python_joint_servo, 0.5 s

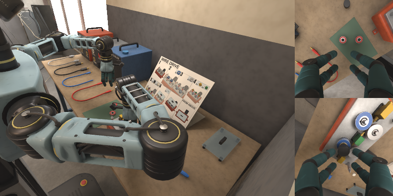R joints 99 56 -102 131 -96 87 -142, 376 -185 949, 10 -9 -99, 80 61 2, 36, tips 19 -26 131, 19 27 131, -19 25 131, -19 -26 131. L joints 91 45 -83 110 -87 97 -65, 438 150 1002, 0 0 -100, -64 -77 0, 28, tips 19 22 131, 19 -22 131, -19 -21 131, -19 22 131. Torso joints 690. Base. Camera 92 -562 1456, 55 60 -58, 76 -65 6
right.servo_j([1.734, 0.980, -1.776, 2.294, -1.670, 1.523, -2.477])
right.gripper.move(0.036)
right.move_thumb(0.019, -0.026, 0.131)
right.move_index(0.019, 0.027, 0.131)
right.move_middle(-0.019, 0.025, 0.131)
right.move_ring(-0.019, -0.026, 0.131)
left.servo_j([1.580, 0.793, -1.442, 1.927, -1.524, 1.694, -1.129])
left.gripper.move(0.028)
left.move_thumb(0.019, 0.022, 0.131)
left.move_index(0.019, -0.022, 0.131)
left.move_middle(-0.019, -0.021, 0.131)
left.move_ring(-0.019, 0.022, 0.131)
torso.move(0.690)
base.move(0.000, 0.000, 0.000)

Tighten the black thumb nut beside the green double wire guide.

right.servo_j([1.717, 0.994, -1.780, 2.304, -1.707, 1.483, -2.727])
right.move_thumb(0.019, -0.025, 0.132)
left.move_index(0.019, -0.023, 0.131)
left.move_middle(-0.019, -0.021, 0.130)
left.move_ring(-0.019, 0.021, 0.131)
